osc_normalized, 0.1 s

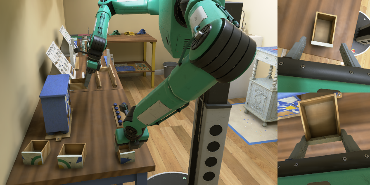R 525 -117 187, 34 5 -94, 13 -99 0, 74. L 321 319 80, 12 -54 -84, -98 -22 0, 79. Base. Camera 343 1092 625, -7 -92 -39, -100 7 1

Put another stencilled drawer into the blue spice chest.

[0.010, 0.005, 0.001, 0.000, 0.008, 0.007, -0.17, 0.000, 0.000, 0.000, 0.000, 0.000, 0.000, -0.44, 0.000, 0.000, 0.000]
